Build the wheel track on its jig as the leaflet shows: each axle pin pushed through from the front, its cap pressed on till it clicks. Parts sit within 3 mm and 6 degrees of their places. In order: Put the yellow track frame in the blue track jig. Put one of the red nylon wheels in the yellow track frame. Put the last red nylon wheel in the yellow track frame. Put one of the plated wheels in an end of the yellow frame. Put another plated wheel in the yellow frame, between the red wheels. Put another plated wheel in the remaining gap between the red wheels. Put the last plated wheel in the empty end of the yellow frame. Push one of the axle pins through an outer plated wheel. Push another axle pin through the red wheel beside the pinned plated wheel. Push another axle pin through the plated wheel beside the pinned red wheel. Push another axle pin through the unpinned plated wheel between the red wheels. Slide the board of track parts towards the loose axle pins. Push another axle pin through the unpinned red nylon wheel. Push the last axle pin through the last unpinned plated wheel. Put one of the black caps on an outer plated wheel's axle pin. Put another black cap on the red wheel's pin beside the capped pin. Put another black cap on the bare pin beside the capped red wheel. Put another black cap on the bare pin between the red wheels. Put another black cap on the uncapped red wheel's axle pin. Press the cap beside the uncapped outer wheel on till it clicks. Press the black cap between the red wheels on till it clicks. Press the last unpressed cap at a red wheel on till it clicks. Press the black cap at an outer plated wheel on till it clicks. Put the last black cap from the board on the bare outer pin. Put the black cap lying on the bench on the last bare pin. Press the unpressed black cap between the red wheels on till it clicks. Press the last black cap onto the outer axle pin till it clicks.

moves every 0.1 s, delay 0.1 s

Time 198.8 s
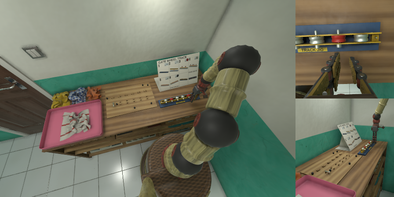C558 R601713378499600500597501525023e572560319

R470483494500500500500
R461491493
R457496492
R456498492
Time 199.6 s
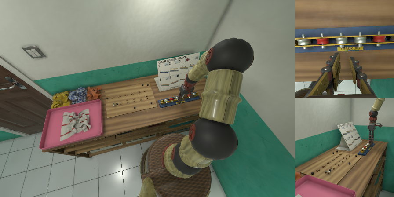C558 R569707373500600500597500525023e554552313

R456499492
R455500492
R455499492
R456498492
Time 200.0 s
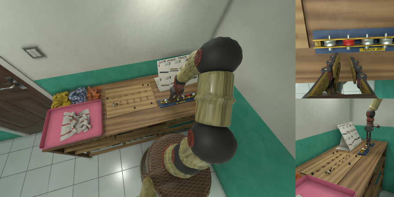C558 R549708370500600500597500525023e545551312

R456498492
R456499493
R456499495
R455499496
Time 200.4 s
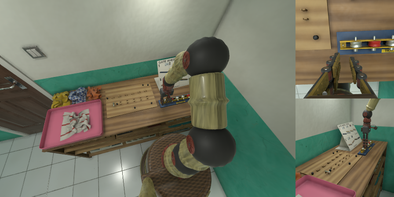C558 R530707367500600500597500525023e536550310

R455499497
R456500498
R456500499
R456501500500499501503
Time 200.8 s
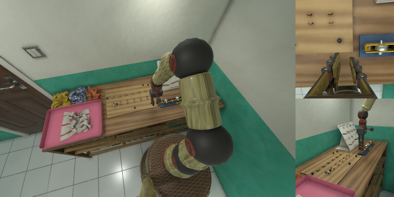C558 R511708366501600500597500525023e526551311

R456500500
R456500500
R457500499
R456500500500500502503
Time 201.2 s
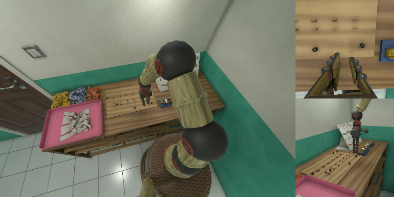C558 R492709366501600500597499526026e516554311

R456500500500500502496
R456499500500500501495
R457499500
R457500499500499501505
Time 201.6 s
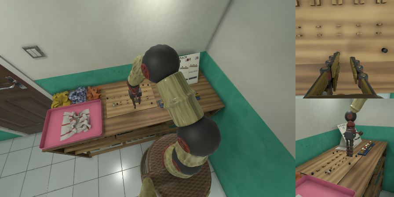C558 R472709366500600500597500526027e507557312

R457500499
R457499499
R457499499
R457499499
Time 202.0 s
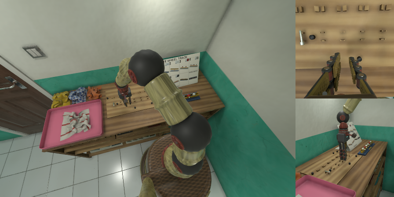C558 R454710366500600500596500527022e497562312

R457500499
R458500499500500501503
R460500500
R465502500
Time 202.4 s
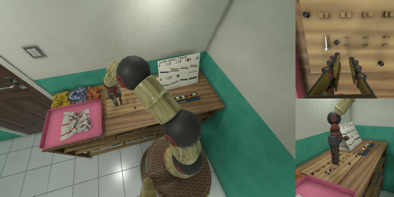C558 R435710366501600499596500527022e487568313

R474507500
R484513499500499501496
R494517499
R499517499
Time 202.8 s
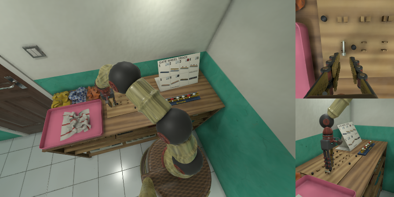C558 R424715366500600499596500528025e481574315

R501515499501500501506
R501512499
R501506499
hold
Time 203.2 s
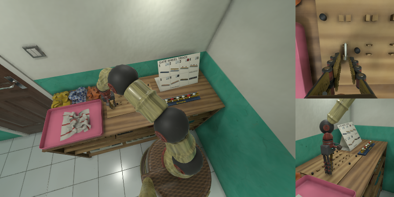C558 R424722366500600500596500528021e480578316

R501498500
hold
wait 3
R502498499
R503498499
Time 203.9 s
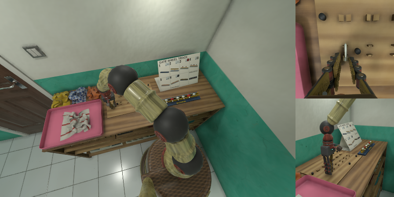C558 R424722366500600500596500528021e480578316

R503498500
hold
hold
hold
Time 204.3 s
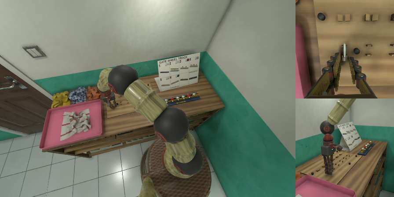C558 R425722366500600500596500528021e480578316

R501499499
R501501499
hold
hold
hold
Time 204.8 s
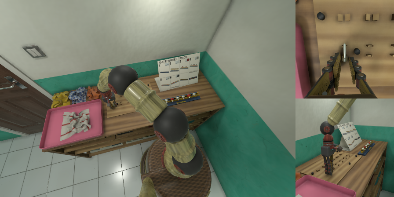C558 R425723366500600500596500528021e480578316

R502499499
R502500499500500500490
hold
hold
hold
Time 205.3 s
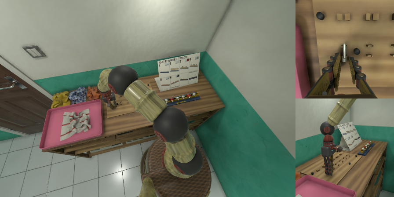C558 R425723366500600500596500528021e480578316

hold
hold
hold
R502498499500500501497
R502498499500500501497
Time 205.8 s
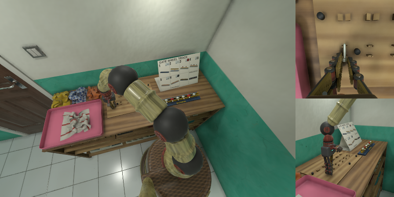C558 R425723366500600500596500528013e480578316

R502498499500500500497
R502498499500500499497
R502498499500500500497
hold
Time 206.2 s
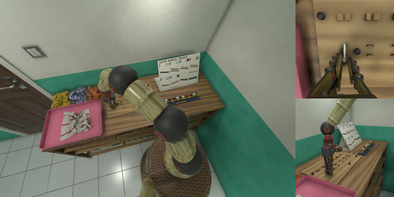C558 R425723366499600500596501528013e480578316

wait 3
R502497500
hold
R501496500
R501495499500500500497
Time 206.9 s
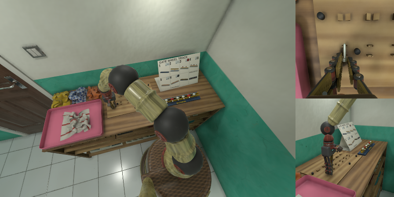C558 R425723366499600500596501528013e480578316

R501494499
R501494499
R501494500
R501494500
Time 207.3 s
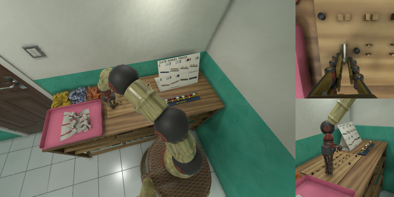C558 R425721366499600500596501528013e481577316

R501495499
R501496499
hold
hold
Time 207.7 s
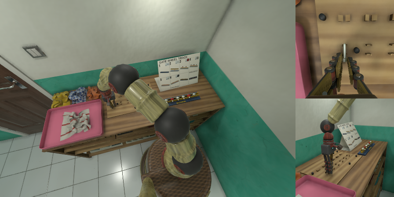C558 R425720366499600500596501528013e481576316

hold
R502494499500500500493
R502489499
R502482499
R503479499
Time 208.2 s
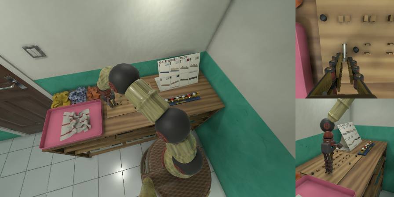C558 R425717366499600500596501528013e482574314

R511479499
R521483498
R535490497
R546495496
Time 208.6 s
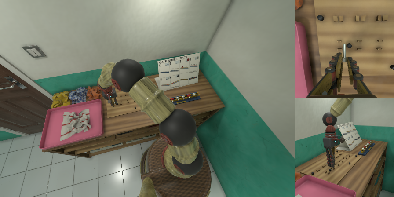C558 R434710366499600500596501528012e489567313

R552498496
R552497496
R551498496
R552499496
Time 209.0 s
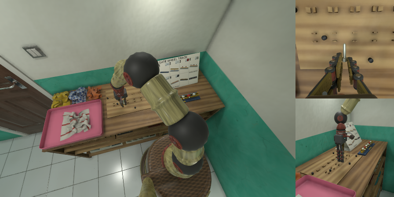C558 R455710364498600500596502528012e500560311

R552498496
R552498496
R552498496
R552499495
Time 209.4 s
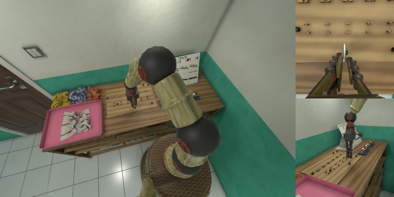C558 R477710363498600499596502528012e511555310

R551498496
R551498495
R551498495
R552498496
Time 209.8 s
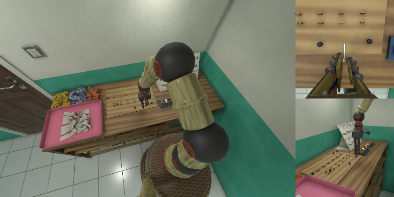C558 R499710361498600499596502528012e522552309

R552498496
R552498496
R552498496
R552499496
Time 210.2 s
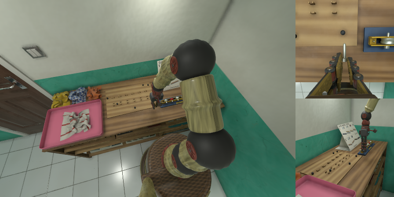C558 R521710359498600499596502528012e533550308

R551499499
R551499502
R551500507
R550502511
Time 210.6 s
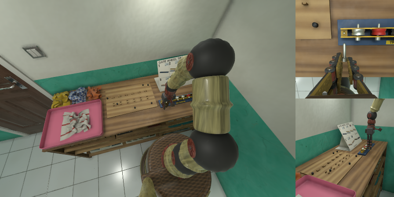C558 R543710360498600500596502528012e544550309

R550502512
R551502513
R551501513
R551501513
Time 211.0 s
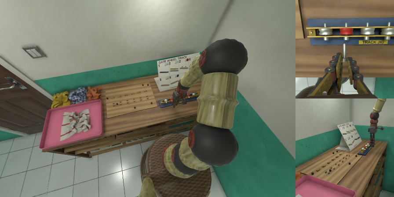C558 R564712365498600499596502528012e554553312

R550501512
R550502513
R550501513
R549501512
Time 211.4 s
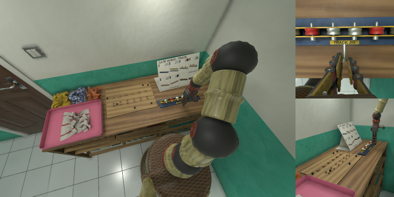C558 R585713370498600499596502528012e566557316

R545501511
R540501511
R535502510
R530503509
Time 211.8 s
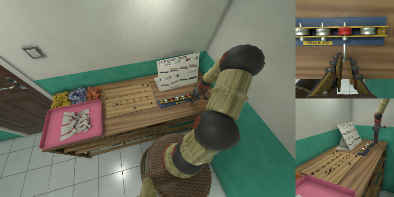C558 R603715375498600499596502528012e575562319

R524506507
R519508505
R513508504
R508505504
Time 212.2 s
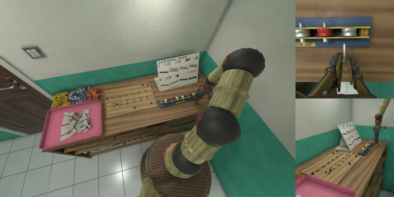C558 R612719377498600499596502528012e580567322

R503503503
R500501503
hold
hold
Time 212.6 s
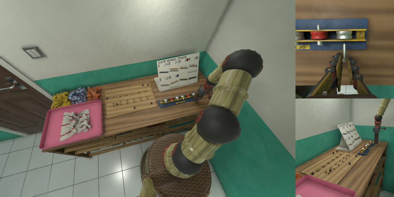C558 R613720379499600499596501528012e581568323

hold
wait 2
R497498498
hold
hold
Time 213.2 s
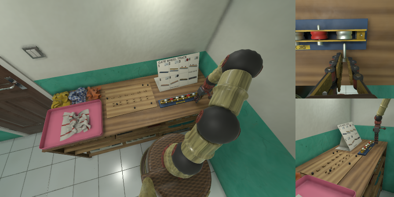C558 R612720379499600499596501528012e580568323

hold
hold
R500498499
R502496500
R502495501
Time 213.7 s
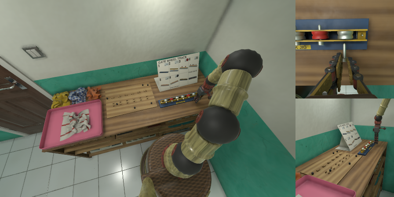C558 R612720379499600499596501528012e580568323

R500496502
hold
R499498501
R499498502
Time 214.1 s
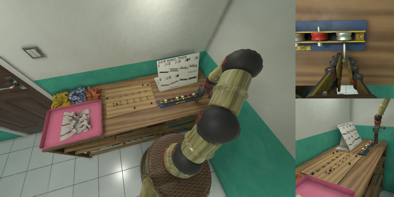C558 R613719380499600499596501528012e580568323

R498498502
R498498502
R499498503
R499498504
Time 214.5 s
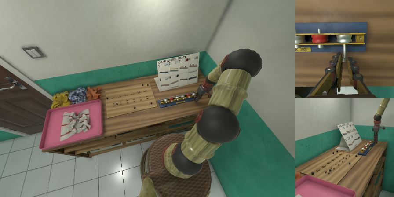C558 R612719381499600499596501528012e580568324

R498498505
R498498504
R498498503
R499498504
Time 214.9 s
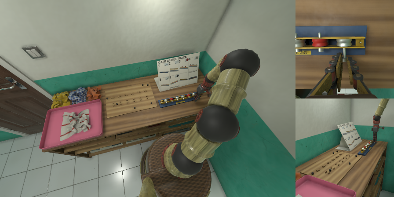C558 R612719383499600499596501528012e580569325

R498498504
R498498504
R499498503
R499498502
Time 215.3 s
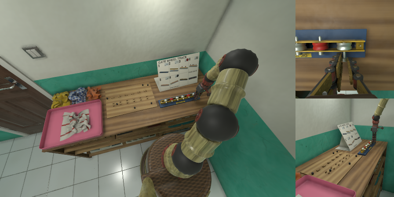C558 R611719385499600499596501528012e580570326

hold
hold
hold
R500498499500500499515
R500498499500500499511
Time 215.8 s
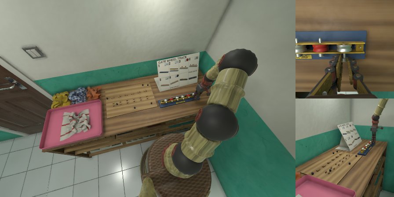C558 R611719386499600499596501528012e579570326

hold
hold
hold
R499498498
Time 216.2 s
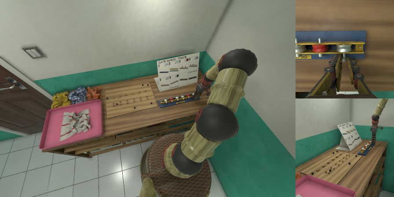C558 R612719386500600499596501528021e579570326

R499498497
R500498496
R501498494
R501498493
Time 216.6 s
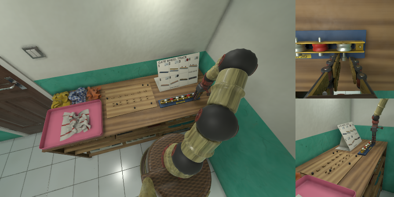C558 R612719385500600499596501528023e580569326

R500499493
R500499493
R500499493
R501499494
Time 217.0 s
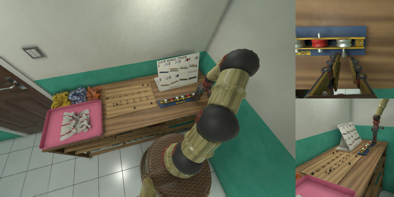C558 R612719383500600499596501528023e580569324

R501500494
R502500494
R502500494
R503500495
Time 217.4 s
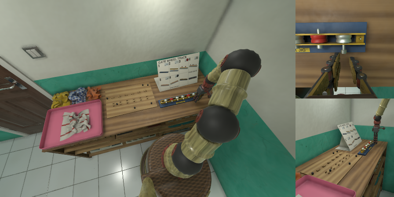C558 R613720380500600499596501528023e581568324

R503500497
R504499499
R505498500
R505498501500501500500
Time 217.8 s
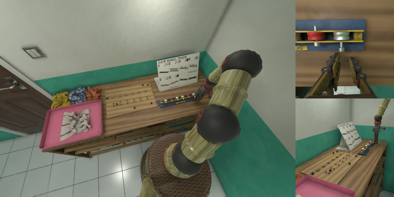C558 R615721380500600499596501528023e582569324

R505498501500503500500
R503498502
R501498502
R499498502
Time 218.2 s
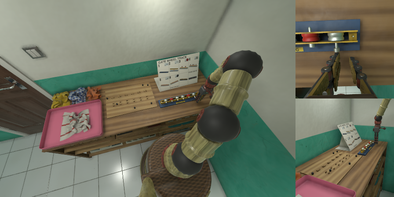C558 R617721381499600499597501525023e583570324

R498498502
R498497502
R499497502
R499497502
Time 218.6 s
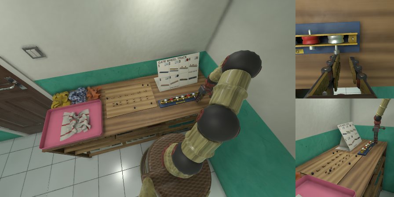C558 R616720382499600499597501525023e582570325

R499497502
R499497503
R498498503
R498499503
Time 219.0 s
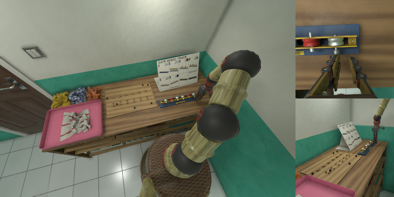C558 R616720384499600499597501525023e582570326

R499498502
R499498501
R499498501
R498498501
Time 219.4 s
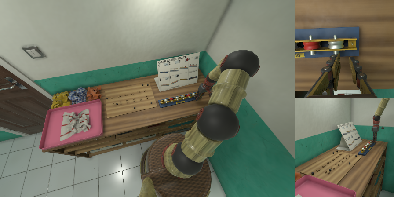C558 R616720385499600499597501525023e582571326

R499498501
R499498502
hold
hold
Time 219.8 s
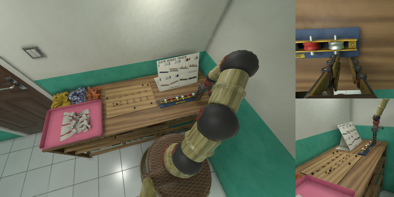C558 R616720386499600499597501526023e582571327

R501496496
R501492491
R498484489
R494477490
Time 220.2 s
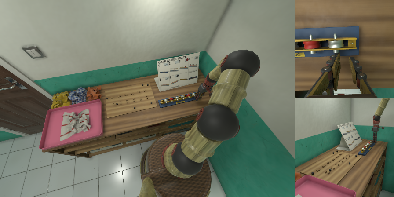C558 R616718383499600499597501526023e581568323

R487472491501501500500
R477474491500502500500
R465482490500503500500
R455491488499504501500
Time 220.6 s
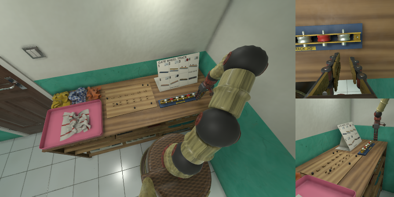C558 R609708380500600500597500524023e574559318

R451496486499505501500
R450497486500505500500
R450497486500505501500
R450496487500505501500
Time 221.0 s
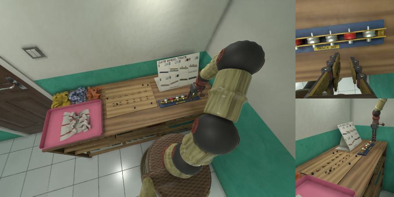C558 R588707375500600500599500517023e563554314

R450496487500505501500
R449496487500505501500
R449496487500505501500
R450497487500505501500
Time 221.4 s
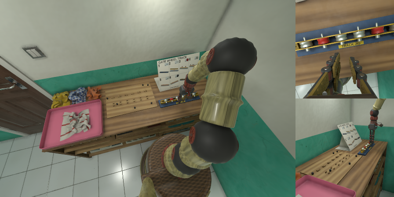C558 R566705370500600500600500509023e552550310

R451497486499504501500
R452497487500504501500
R457498490504502502500
R463499493507499502500
